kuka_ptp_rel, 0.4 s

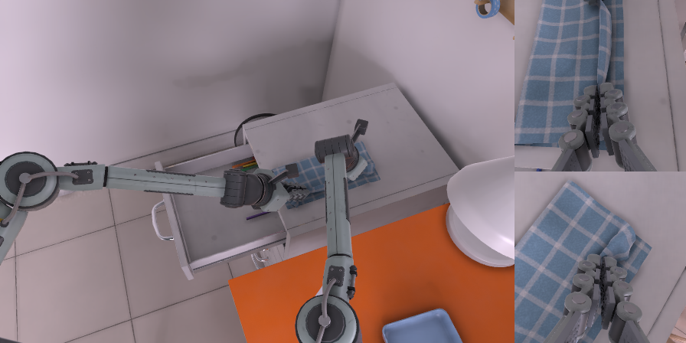R joints 93 9 -107 31 -98 62 49, 867 -197 140, 48 -19 -86, -37 -93 0, 2. L joints 104 8 -123 74 -102 27 49, 752 -99 140, 59 -40 -70, -55 -83 1, 2. Torso joints 159. Camera 296 -208 962, 48 24 -85, 43 -90 -1

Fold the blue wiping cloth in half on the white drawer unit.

R: PTP_REL {A1 -0.99, A2 -3.28, A3 0.70, A4 -5.99, A5 0.84, A6 -0.11, A7 -2.92}
R: GRIP(0.3)
L: GRIP(0.0)
